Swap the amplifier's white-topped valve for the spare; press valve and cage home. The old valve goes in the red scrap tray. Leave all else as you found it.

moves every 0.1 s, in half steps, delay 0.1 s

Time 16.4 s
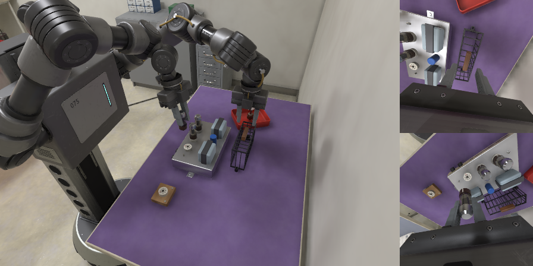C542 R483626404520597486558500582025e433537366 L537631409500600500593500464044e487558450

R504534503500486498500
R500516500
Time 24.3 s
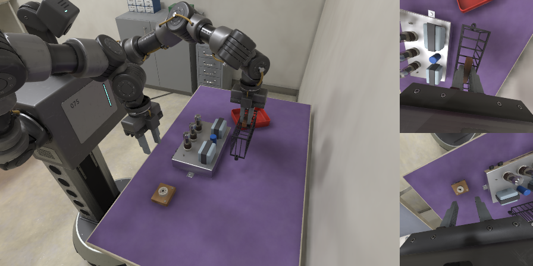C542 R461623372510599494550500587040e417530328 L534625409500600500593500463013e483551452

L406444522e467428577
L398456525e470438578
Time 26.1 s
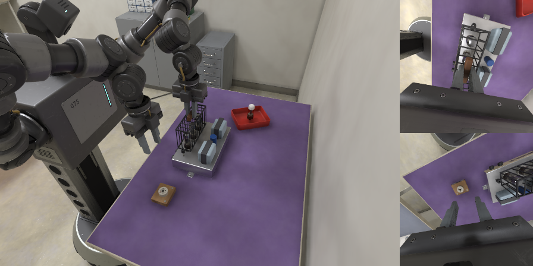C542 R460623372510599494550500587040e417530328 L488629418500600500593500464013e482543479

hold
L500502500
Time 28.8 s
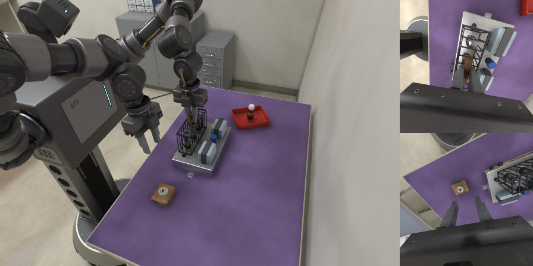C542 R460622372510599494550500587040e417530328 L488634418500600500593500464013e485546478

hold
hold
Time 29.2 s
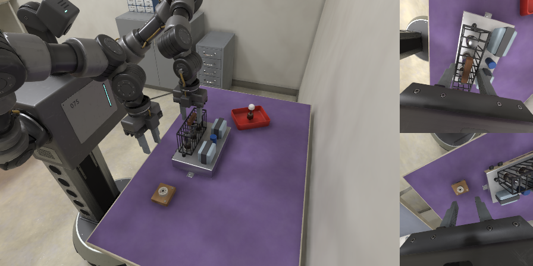C542 R460622372510599494550500587040e417530328 L488634418500600500593500464049e485546478

L500496500
L500480498
L498458500
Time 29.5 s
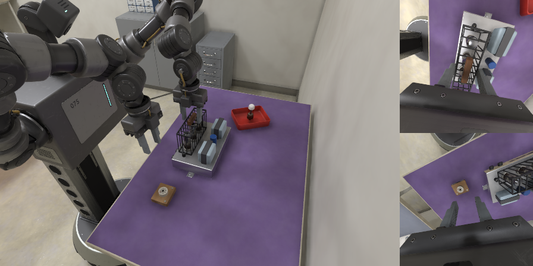C542 R460622372510599494550500587040e417530328 L488634418500600500593500464049e484546478

L497434508
L498418518
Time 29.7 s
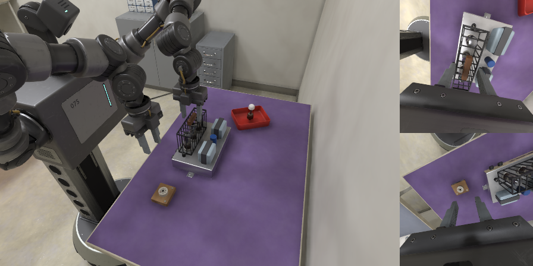C542 R460623372510599494550500587040e417530328 L488629418500600500593500464049e481542480

L501422536
L505434552e464466551
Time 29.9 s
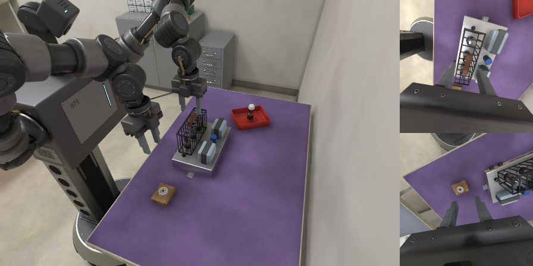C542 R460622372510599494550500587040e417530328 L488620420500600500593500464049e478538484

L505456552e472476548
L503472540
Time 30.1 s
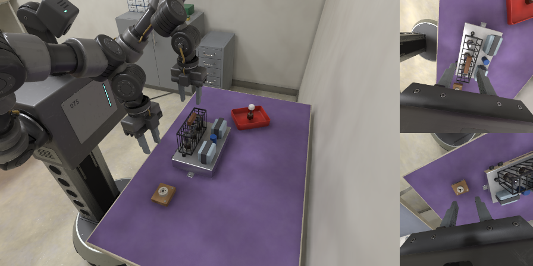C542 R460622372511599494550500587040e417530328 L488614426500600499593500464049e475535489

L501486522
hold
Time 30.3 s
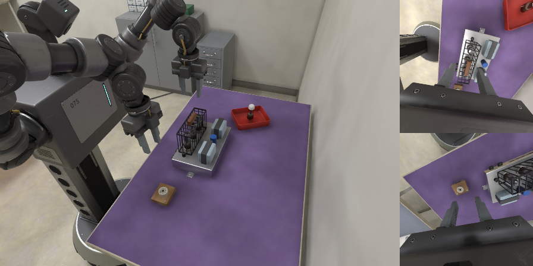C542 R460622372510599494550500587040e417530328 L488612429500600499593500464049e474535492

hold
hold
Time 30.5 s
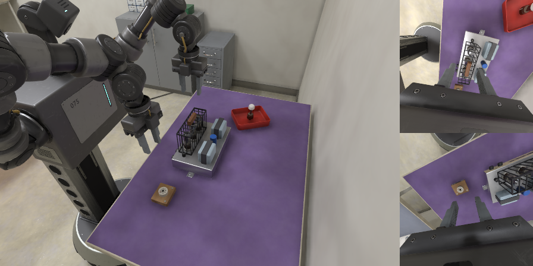C542 R460622372510599494550500587040e417530328 L488611430500600500593500464049e474535492

hold
hold
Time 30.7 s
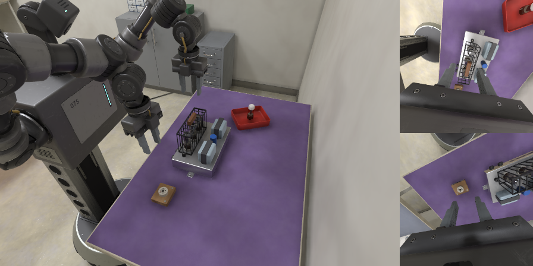C542 R460622372510599494550500587040e417530328 L488612430500600500593500464049e474535492

hold
hold
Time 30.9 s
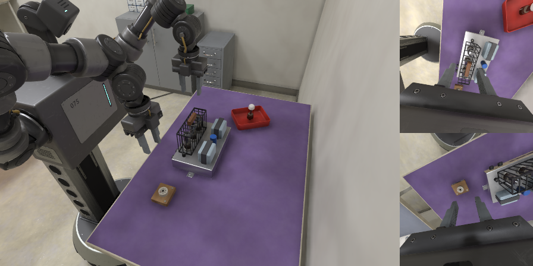C542 R460622372510599494550500587040e417530328 L488612430500600500593500464049e474535492

hold
hold
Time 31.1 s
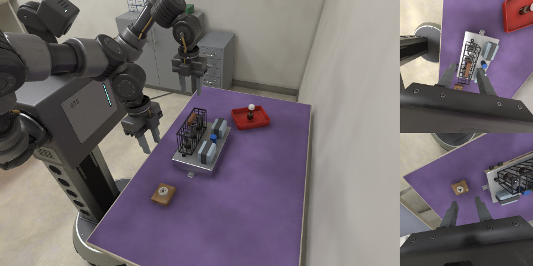C542 R460622372510599494550500587040e417530328 L488612430500600500593500464049e474535492

hold
hold
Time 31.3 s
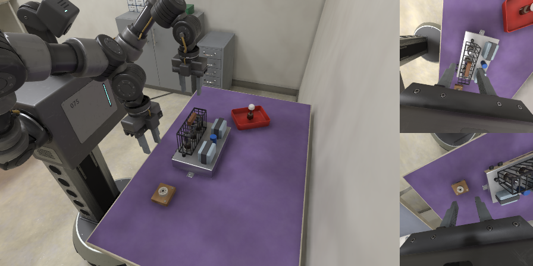C542 R460622372510599494550500587040e417530328 L488612430500600500593500464049e474535492

done
